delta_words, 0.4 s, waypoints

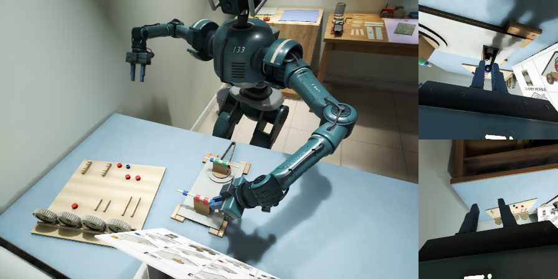R -399 549 1032, -17 80 -57, 96 1 -28, 39. L -36 643 386, -64 71 29, -41 1 -91, 14. Base. Camera 712, -6 69 72, 100 9 0

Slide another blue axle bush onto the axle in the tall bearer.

R right 12 down 1 near 35 tipnear 1 close 6 L right 0 close 6 B500500500
